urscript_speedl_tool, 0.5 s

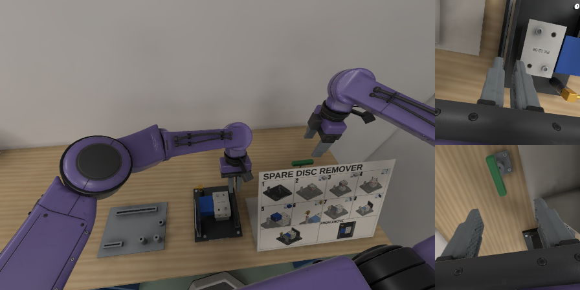R 309 443 385, -1 100 1, -1 1 -100, 68. L 59 576 301, 3 97 -26, -99 0 -12, 14. Base. Camera 704, 0 76 65, 100 0 0

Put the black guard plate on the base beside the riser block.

speedl(in_tool([0.000, 0.000, 0.000, 0.00, 0.00, 0.00]), a=5) # right
rq_move(72) # right
speedl(in_tool([0.003, 0.005, -0.011, 0.00, 0.00, 0.00]), a=5) # left
rq_move(186) # left
set_base([0.000, 0.000, 0.000])
